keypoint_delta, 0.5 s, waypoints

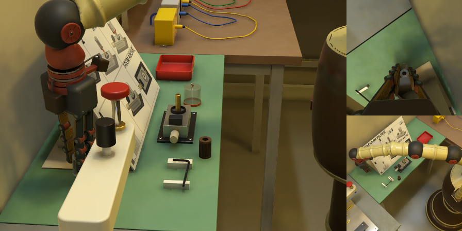R -188 554 954, 0 99 16, -81 -9 58, 24. Camera 616, 0 44 90, 100 1 0

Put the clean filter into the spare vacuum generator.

R569464484502500496512502495
